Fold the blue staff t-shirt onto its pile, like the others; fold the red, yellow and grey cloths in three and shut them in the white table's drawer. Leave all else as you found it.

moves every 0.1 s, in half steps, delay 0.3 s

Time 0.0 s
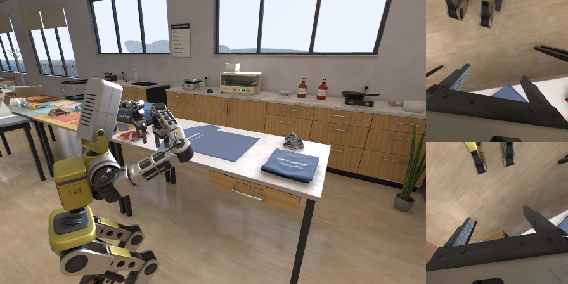C522 R434619506500600500443500582110e468591449 L392624558500600500443500582110e321577573

hold
B504500500
B516500500
B531500500
B544500500
B552500500
B556500500
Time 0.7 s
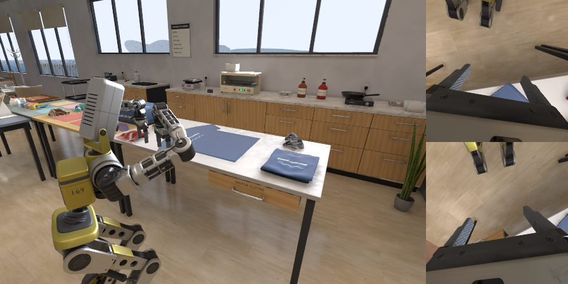C522 R438619509500600500443500582110e471591450 L395624560500600500443500582110e324577575

B555500500
B549500500
B539500500
B525500500
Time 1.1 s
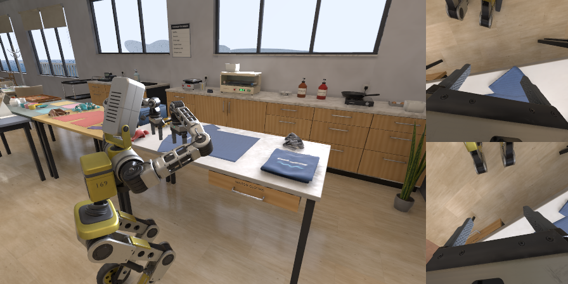C522 R457619522500600500443500582110e488591463 L415624574500600500443500582110e342577587

B511500500
B504500507
B508500521
B517501537
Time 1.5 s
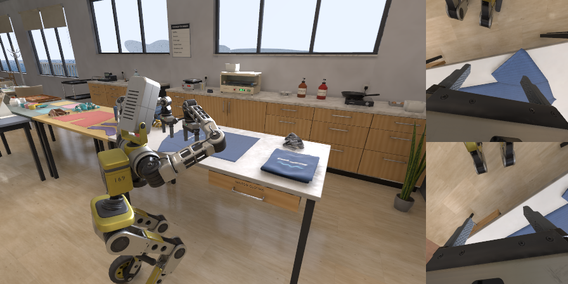C522 R470619531499600500443500582110e503592473 L427624583500600500443500582110e357577597

L501502503 B525501550
B530501560
R499500502 L497500501 B532502566
B533502568
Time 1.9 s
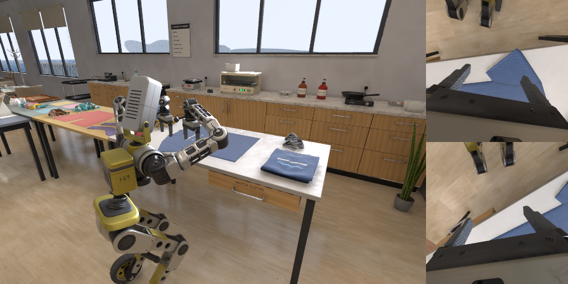C522 R470619540500600500436500577110e507591482 L423624588500600500436500577110e353577597

B531502565
B528501558
B523501548
B516501535
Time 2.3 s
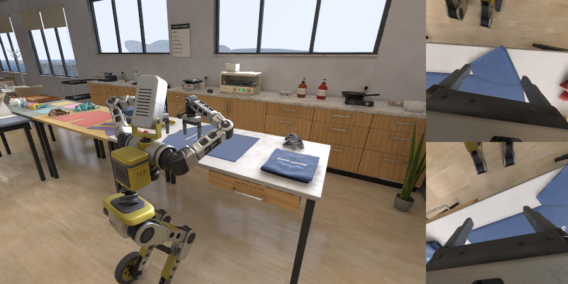C522 R468619563500600500422500563110e516591513 L412624601500600500422500562110e342577595

L501500498 B509501519
hold
R501500496 L503498499
R501500498
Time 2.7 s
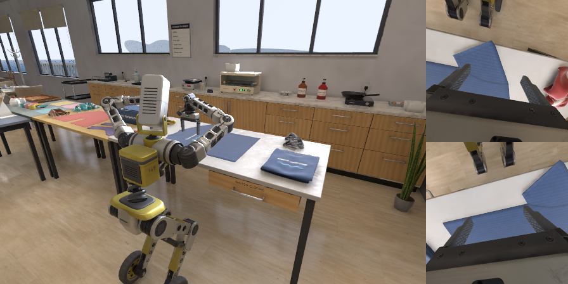C522 R465619578500600500414500552110e519591538 L404624608500600500414500551110e334577593

hold
hold
hold
hold
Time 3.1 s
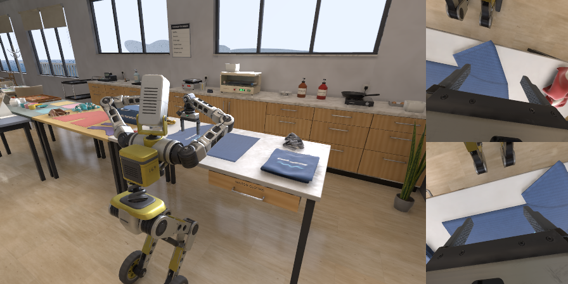C522 R465619578500600500414500551110e519591539 L404624607500600500414500551110e334577592

R500494500e500494500 L500494500e500494500
R500480500e500480500 L500480500e500480500
R500466500e500466500 L500466500e500466500
R500456500e498458499 L500456500e501458498
R500450500e498456499 L500450500e501456498
R500452500e498456499 L500452500e501458498
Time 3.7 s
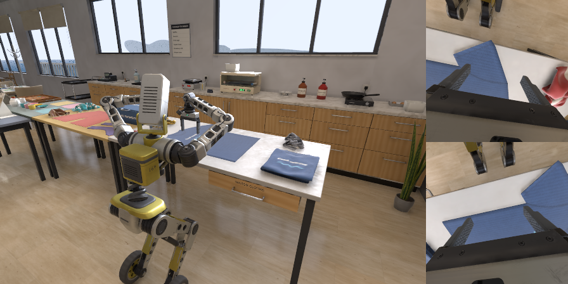C522 R465617578500600500414500551110e519589539 L404622608500600500414500551110e334575592

R500460500e500460500 L500460500e500462500
R500464500e502464501 L500464500e499462502
R500462500e502460501 L500462500e500460500
R500460500e500458500 L500460500e500458500
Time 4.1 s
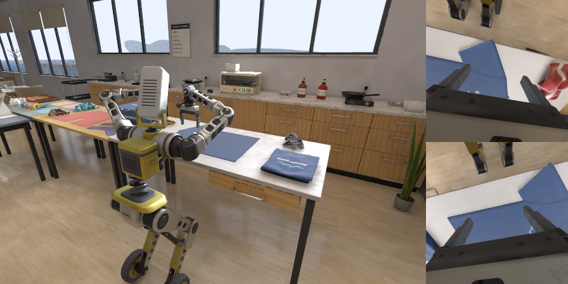C522 R465606578500600500414500551110e518580539 L404611608500600500414500551110e334565592

R500458500e500458500 L500458500e500458500
R500458500e500460500 L500458500e500458500
R500462500e500462500 L500462500e500460500
R500472500e504466499 L500472500e499464502
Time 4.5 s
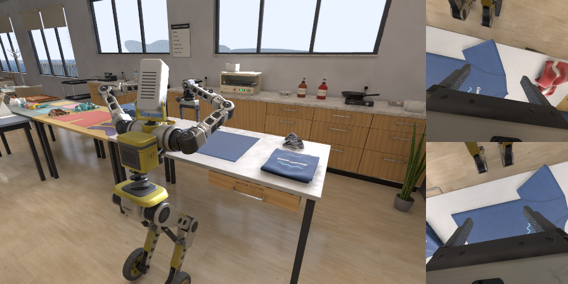C522 R465597578500600500414500551110e518571539 L404603608500600500414500551110e334556592

R500486500e504480499 L500486500e499478504
L500498500
hold
hold
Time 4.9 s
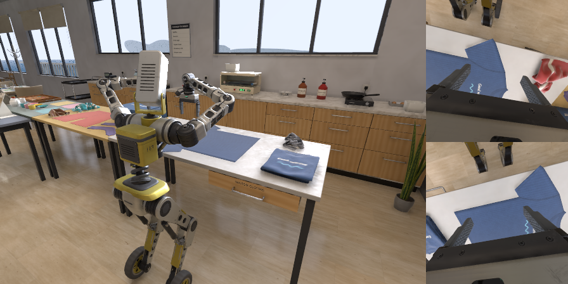C522 R465589578500600500414500551110e519562539 L404594608500600500414500551110e334547592

hold
hold
R500500500
L497498503501496498500
L492498510501492498500
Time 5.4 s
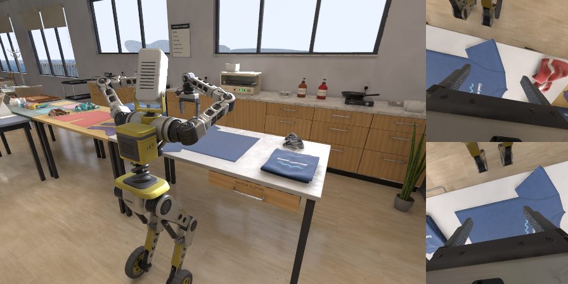C522 R465589578500600500414500551110e519561539 L404594608500600500414500551110e334547593

L486498514501488496500e488506492
L483496519501484496500e483506488
L479494524500478494500e479510486
L473496529501474492500e473514486
L467498533501472492500e469518485
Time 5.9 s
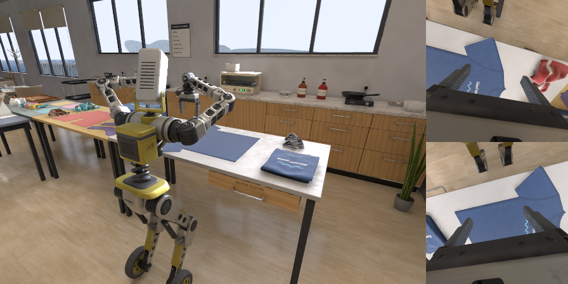C522 R465589578500600500414500551110e519562539 L403594610502600500411501546110e332548592

L463500534500468489500e470522483
L460502535498464489500e468528482
L457504538496462486500e467532484
L454510539495462485500e467536484
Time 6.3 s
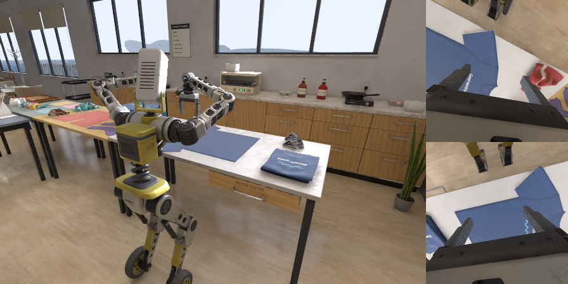C522 R465589578500600500414500551110e519561539 L397593616508600502404507528110e327551589

L454516539495460485500e469542487
L455524537492460487500e472546490
L460530535488460485500e475550493
L465538534486462485500e481554500
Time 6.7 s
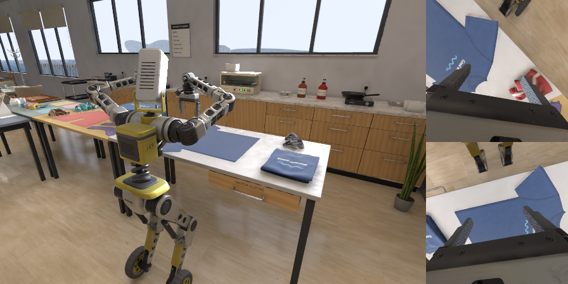C522 R465589578500600500414500551110e519562539 L387594624518598502402518500110e319558585

L472544532486464486500e484558503
L481550529484466486500
L492556529481468487500e497558514
L503558529481472489500e505556523
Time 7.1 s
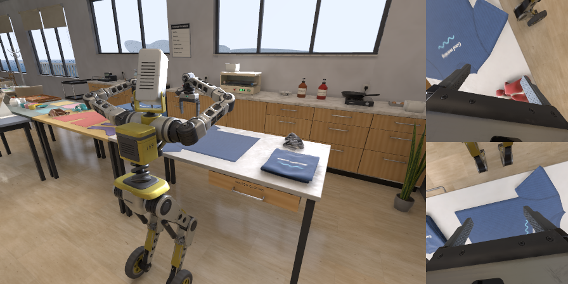C522 R465589578500600500414500551110e519562539 L378601632529596501409528468110e313570584

L512560526479474493500e512556526
L524560521480478495500e518554532
L535558521482482498500e525554536
L542554519483484500500e532540541
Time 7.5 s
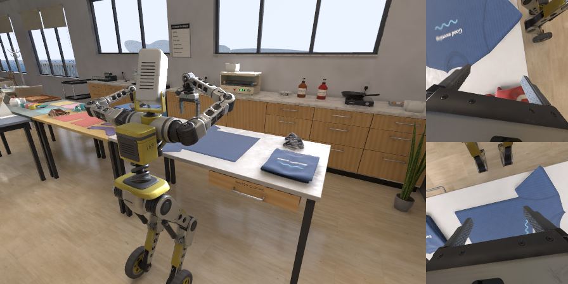C522 R465589578500600500414500551110e519562539 L376613639539592495423530443110e313583587

L548548519483486505500e536522542
L552542516487490508500e539514541
L554538515490492511500e541508540
L552534514492492512500e545502541
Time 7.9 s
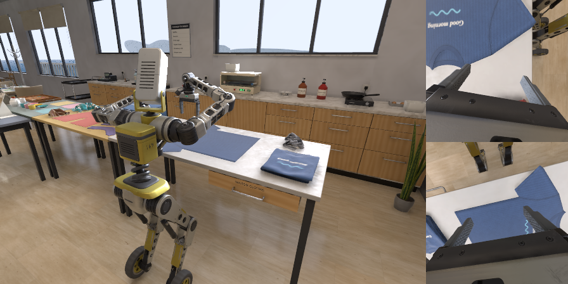C522 R465589578500600500414500551110e519561539 L384626644542590488434521428110e318594595

L550526515495492515500e544498537
L545520516498494516500e545492535
L539514516502494518500e544484532
L534508518503494520500e541480527
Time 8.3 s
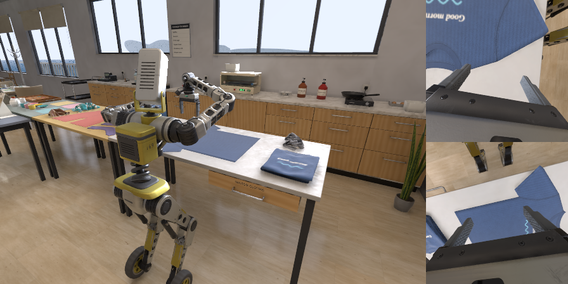C522 R465589578500600500414500551110e519562539 L396635647536591482438509422110e328596604

L529502519506494519500e540478525
L523500519509494518500e535474521
L519496519509494518500e532474518
Re500500500 L514492520509494516500e531472515
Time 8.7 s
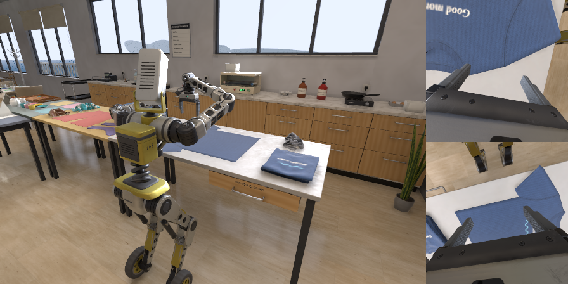C522 R465589578500600500414500551110e519562539 L405638651524596484441501419110e338593612

L510492519510494514500e528474512
L506492519510494514500e525474509
L503490516509494512500e521478507
L504490512507496509500e512484502
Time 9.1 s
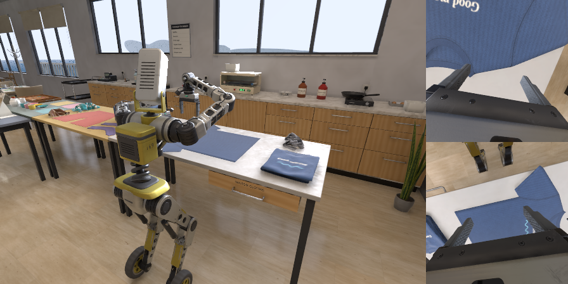C522 R465589578500600500414500551110e519562539 L409637655511599491445498417110e346588616

L501494509506498506500e511490504
L500496506505498504500e506492502
L501498504
hold
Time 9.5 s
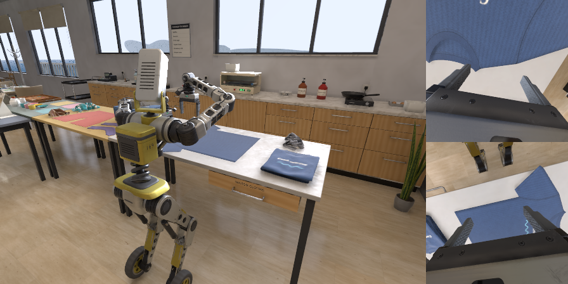C522 R465589578500600500414500551110e519562539 L410635659502600498449499414110e351583617

L500500500
hold
hold
R515508501500508500500e512494485
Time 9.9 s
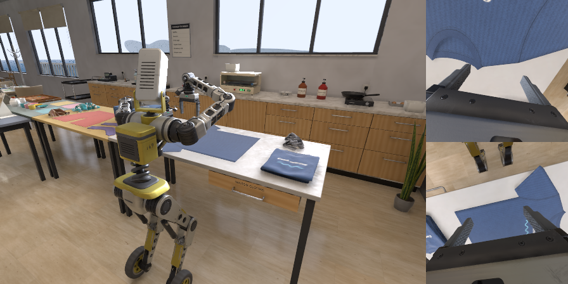C522 R465589578500600500414500551110e519561539 L410635660500600500449500414110e352582617

R532518501500518500493e521488469 L500500500499500502493
R546526501500526500500e530484457
R556532503500530500496e532486452 L500498500500500500496
R561534502500534500500e532498456 L500500500
R563532501500534500496 L500500500500500500496
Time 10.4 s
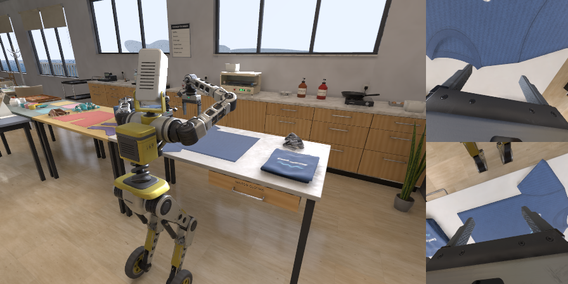C522 R469592578500600500419500559103e521560536 L410635660500600500449500414103e352582617

R563534503500534500500
R561536502500534500496 L500500500500500500496
R561534502500534500500
R561534502500534500495 L500500500500500500495
